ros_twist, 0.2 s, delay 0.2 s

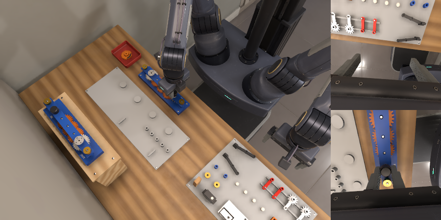R 392 -64 80, 0 0 -100, -100 4 0, 23. L 342 355 170, 0 0 -100, 0 -100 0, 110. Base. Camera 723 279 990, -26 -32 -91, -71 70 -4

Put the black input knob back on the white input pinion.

right_twist: {linear: {x: -0.002, y: -0.001, z: -0.008}, angular: {x: 0.00, y: 0.00, z: 0.00}}
right_gripper: {position: 0.018}
left_twist: {linear: {x: 0.000, y: 0.000, z: 0.000}, angular: {x: 0.00, y: 0.00, z: 0.00}}
left_gripper: {position: 0.110}
cmd_vel: {linear: {x: 0.000, y: 0.000}, angular: {z: 0.00}}
